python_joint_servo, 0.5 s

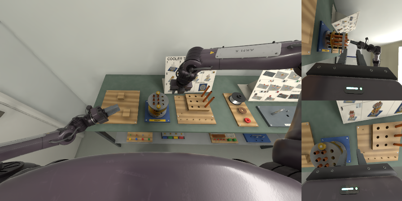R joints 111 35 -124 104 -60 -1 -22, 526 -164 1056, 24 0 -97, -1 -100 0, 30. L joints 27 80 -85 107 32 42 -31, 415 197 1051, 48 -88 0, 0 0 100, 28. Torso joints 863. Base. Head 0 56. Camera 127 1 1562, 56 0 -83, 0 -100 0
right.servo_j([1.944, 0.613, -2.167, 1.817, -1.041, -0.018, -0.392])
right.gripper.move(0.030)
left.servo_j([0.476, 1.394, -1.482, 1.862, 0.565, 0.738, -0.550])
left.gripper.move(0.028)
torso.move(0.863)
base.move(0.000, 0.000, 0.000)
head.move(-0.002, 0.978)

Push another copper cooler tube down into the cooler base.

right.servo_j([1.945, 0.954, -2.172, 1.829, -1.079, -0.049, -0.718])
left.servo_j([0.476, 1.394, -1.482, 1.862, 0.566, 0.739, -0.548])
